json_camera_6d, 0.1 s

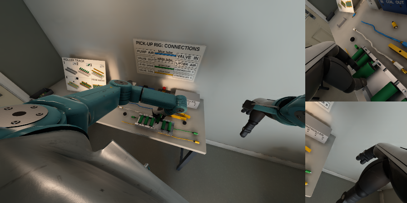R 336 72 370, 0 68 73, 57 -60 56, 96, tips 15 -12 123, 21 106 124, 4 106 125. L 38 108 664, 0 68 73, 93 26 -25, 10, tips 15 -29 124, 16 -63 126, 6 -45 63. Base. Head 35 47. Camera 667, 0 -68 -73
{"right": {"position": [0.336, 0.072, 0.370], "rotation": [-0.818, -0.420, 0.392, 0.575, -0.599, 0.558], "gripper": 0.096, "thumb": [0.015, -0.012, 0.123], "index": [0.021, 0.106, 0.124], "middle": [0.004, 0.106, 0.125]}, "left": {"position": [0.038, 0.108, 0.664], "rotation": [0.358, -0.684, 0.636, 0.934, 0.261, -0.245], "gripper": 0.010, "thumb": [0.015, -0.029, 0.124], "index": [0.016, -0.063, 0.126], "middle": [0.006, -0.045, 0.063]}, "base": [0.000, 0.000, 0.000], "head": [0.613, 0.821]}

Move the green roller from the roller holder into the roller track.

{"right": {"position": [0.336, 0.072, 0.370], "rotation": [-0.818, -0.420, 0.392, 0.575, -0.599, 0.558], "gripper": 0.096, "thumb": [0.015, -0.012, 0.123], "index": [0.021, 0.106, 0.124], "middle": [0.004, 0.106, 0.125]}, "left": {"position": [0.037, 0.117, 0.677], "rotation": [0.317, -0.695, 0.646, 0.948, 0.231, -0.217], "gripper": 0.000, "thumb": [0.016, -0.039, 0.122], "index": [0.017, -0.052, 0.123], "middle": [0.006, -0.045, 0.063]}, "base": [0.000, 0.000, 0.000], "head": [0.612, 0.821]}
